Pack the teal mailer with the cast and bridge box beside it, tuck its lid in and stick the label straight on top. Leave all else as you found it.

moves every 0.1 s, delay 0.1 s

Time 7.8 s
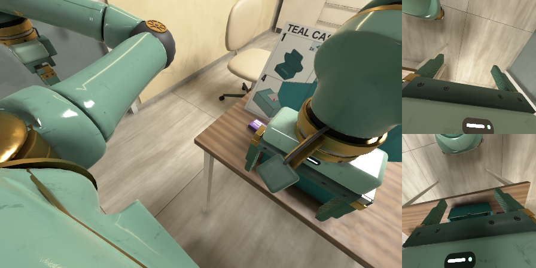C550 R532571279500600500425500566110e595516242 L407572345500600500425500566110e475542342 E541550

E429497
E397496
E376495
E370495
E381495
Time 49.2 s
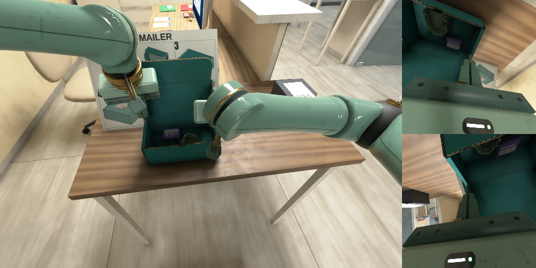C548 R508582344493564576400498493002e583561307 L461580337495596526403501478002e407508281 E492548

R503517493522501503500 L501518488522500503500
R502517495521501503500e500519493 L501517490521500503500
R501514496518501502500e497515495 L501515492517500502500
R501509498510502501500e497510496 L501509495510500500500
R501503499e498505498
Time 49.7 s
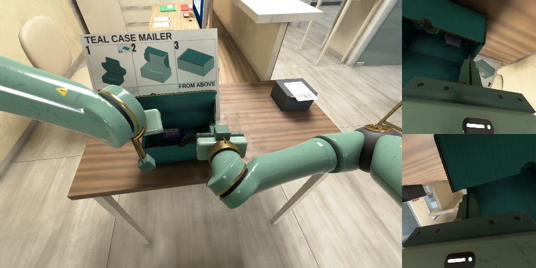C548 R508591340490526596401495491002e584571302 L462589331490576564402505479002e409508282 E492548

R501501500500501500500
hold
hold
L502494496500500499540
L504488490500500500540
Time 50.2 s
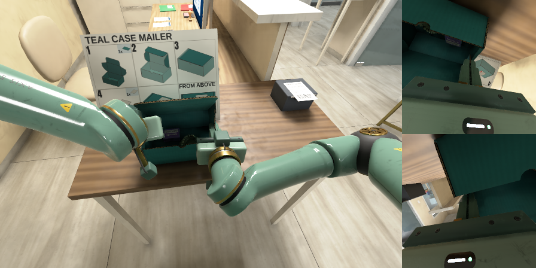C548 R508592339490523597401495491002e584572302 L462590331490574567402505479002e409509283 E492548

L507477481499503501536
L510470475498506503500
L513470476496512506500
L515473480493518509500
R500500500 L515474483492522511500
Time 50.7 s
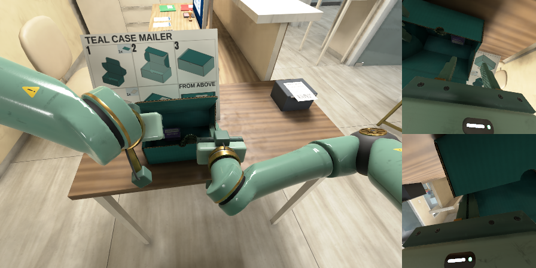C548 R509592340491522597400495492002e584573302 L466578321493575566401501488056e410499277 E492548

L515475484492524512500
R501500500500499499500 L515475484492525512500
R502500500500497498500 L515475486492525512500
R502500500500497498500 L514476490492525512500
R502500500500497497500 L514477495492525512500
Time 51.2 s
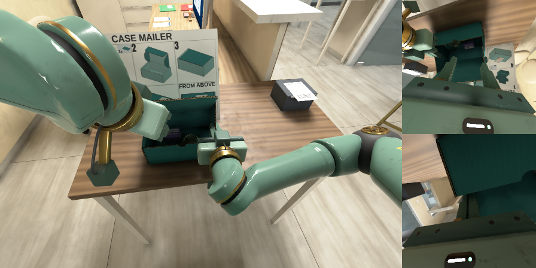C548 R509592340489522597401497490002e585571302 L474565313502584555407481532056e408491270 E492548

R502500500500497497500 L513478503491525512500
R502500500500498498500 L512480511491524512500
L511481519492524512500
R501500500500500500500 L510481524493525512500
L509483525493524511500
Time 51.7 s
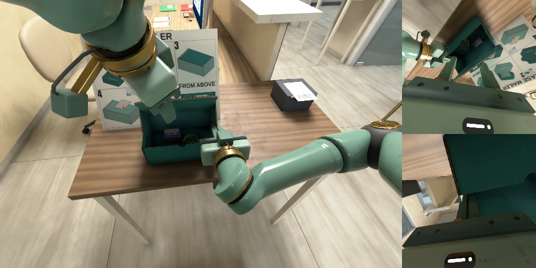C548 R510592340486522596401501485002e587568303 L481553316504592539438472573056e411492273 E492548

L508487524493522511500
L506497525494519510500
L504509525496516508500
L502521526497513506500
L501528523498510505500
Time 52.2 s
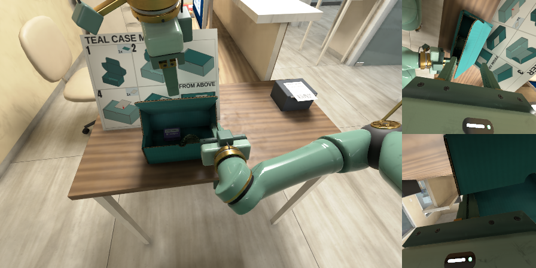C548 R510592340486522596401501485002e587568303 L485550330499597526476475594056e421498282 E492548

L502528509500505503500
L502525494503501501500
L501525491504500500500
L500524494503500500500
L500524499
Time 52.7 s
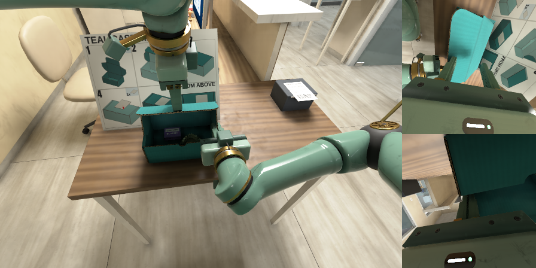C548 R510592340486522597401501486002e587569303 L486563333497597526486474596056e423507287 E492548

L499525502
L498522505
L498519506
L498516508
L498515509
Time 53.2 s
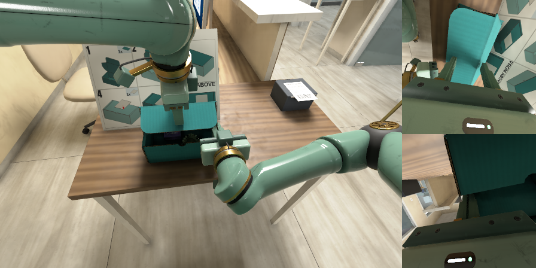C548 R510592340487522597401501486002e587569303 L486574334497596526486474596056e422513289 E492548

L498513508500499500500
L498513507498500500500
L499512506496500500500
L499512505496500500500
L499510504
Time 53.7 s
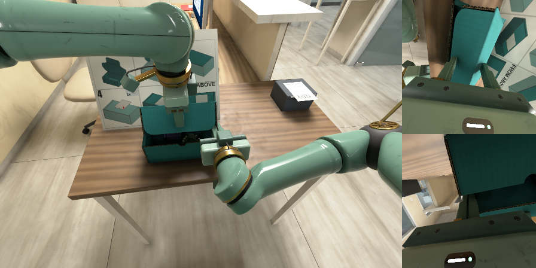C548 R510592340487522597401501486002e587569303 L485580338497597523486477596056e424518291 E492548

hold
hold
L499505499499499499500
hold
R500499499499499501515 L499505499499499500493
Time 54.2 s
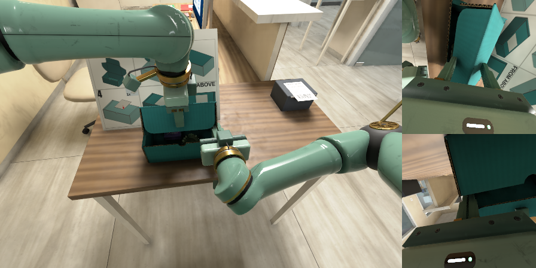C548 R510593340487522597401501486002e587569303 L485581339498598521486479597057e424519292 E492548

hold
L500505498
R500499500
R500498497 L500503499
R503495483
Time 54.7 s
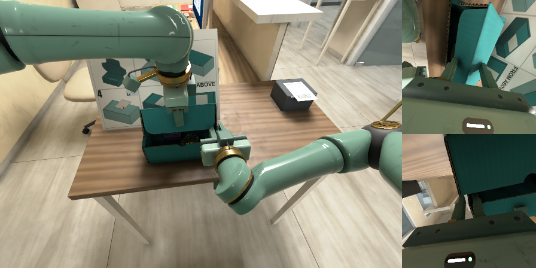C548 R510592340486523596401501485017e587568303 L485582339497598521486479597051e424519292 E492548

R509490470501502500500e503518491
R525487479501507497500e511515488
R541487499500510493500e523503488 L500504500501499500500
R547492517500505485500e535475493 L500506499504499501500
R546497527500498477500e541452496 L500508497508500501500
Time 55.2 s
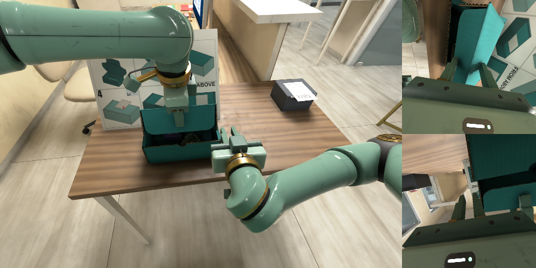C548 R520587333495523597400505493017e593573298 L485582339497598521486479597051e424519292 E492548

R545499532499494473500e541444491 L500510495510500501500
R545501533498493471500e537449485 L499511494512500501500
R545500531498493471500e533458480 L500511494512500501500
R544500528497492471500e530468475 L500511495512500501500
R545500525497492471500e528475472 L500510496511499501500
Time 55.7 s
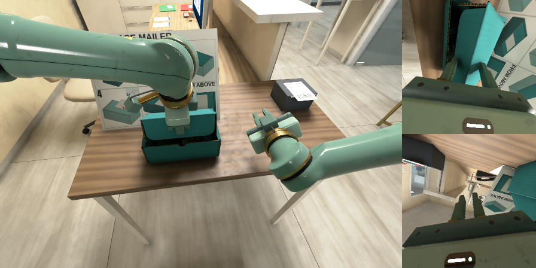C548 R542587347498525597413547485017e613547292 L485586337495593537487462592050e422519291 E492548

R548499522498492471500e526487468 L500510496510499501500
R549500520498492471500e527496464 L501509497509500502500
R550501518498492472500e523499465 L501507496506500501500
R551501514498492472500e520501465 L501500491495500499500
R553501512498492471500e517503466 L501494486483500498500
